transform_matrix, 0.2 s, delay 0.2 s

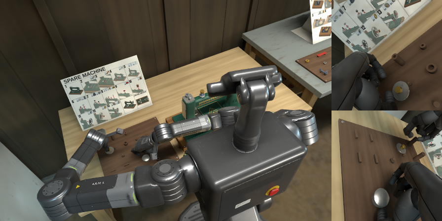R 358 243 23, 0 0 -100, 57 82 0, 32, tips 15 14 109, 15 80 110, 7 43 74, -10 40 66, -21 39 60. L 478 402 57, 0 0 -100, -100 0 0, 15, tips 17 -26 106, 17 -69 107, 6 -43 74, -10 -40 66, -21 -39 60. Base. Camera -276 295 1036, 64 -18 -75, -36 -93 -8
right matrix: -0.821 0.571 0.003 0.358 0.571 0.821 0.000 0.243 -0.003 0.002 -1.000 0.023; gripper: 0.032; thumb: 0.015 0.014 0.109; index: 0.015 0.080 0.110; middle: 0.007 0.043 0.074; ring: -0.010 0.040 0.066; little: -0.021 0.039 0.060
left matrix: 0.003 -1.000 0.000 0.478 -1.000 -0.003 -0.003 0.402 0.003 0.000 -1.000 0.057; gripper: 0.015; thumb: 0.017 -0.026 0.106; index: 0.017 -0.069 0.107; middle: 0.006 -0.043 0.074; ring: -0.010 -0.040 0.066; little: -0.021 -0.039 0.060
base: 0.000 0.000 0.000

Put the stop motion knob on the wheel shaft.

right matrix: -0.821 0.571 0.003 0.358 0.571 0.821 0.000 0.243 -0.002 0.001 -1.000 0.011; thumb: 0.015 0.014 0.108; ring: -0.010 0.041 0.066
left matrix: 0.003 -1.000 0.000 0.478 -1.000 -0.003 -0.003 0.402 0.003 0.000 -1.000 0.056; ring: -0.010 -0.040 0.065; little: -0.021 -0.039 0.059
